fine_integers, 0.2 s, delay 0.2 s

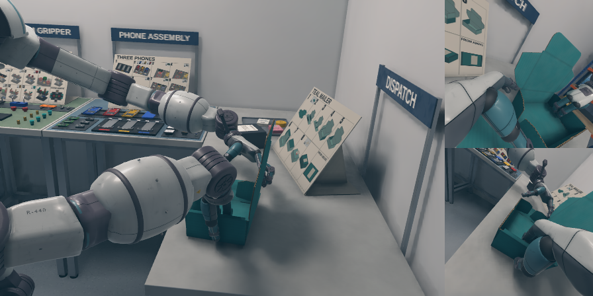R 724 -107 878, 5 -2 -100, 25 97 0, 4, tips 21 50 150, 29 74 153, 6 76 153. L 791 151 917, -31 -81 -50, -94 34 2, 119, tips 23 32 144, 34 -136 151, 7 -136 142. Base. Camera 705 -994 1447, 2 93 -36, 100 -1 4
72385,-10720,87762,3960,30682,-152,418,2147,5043,15017,2930,7434,15318,563,7568,15263,79113,15106,91704,12595,-17734,7022,11900,2332,3244,14401,3401,-13575,15082,656,-13622,14201,0,0,0

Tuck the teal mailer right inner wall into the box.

72387,-10717,87786,3961,30677,-150,0,2361,6608,14436,2952,5993,14756,603,6822,14996,78441,15693,90860,12933,-17553,7220,11900,2300,3544,14248,3497,-15002,14313,652,-14832,14107,0,4,1
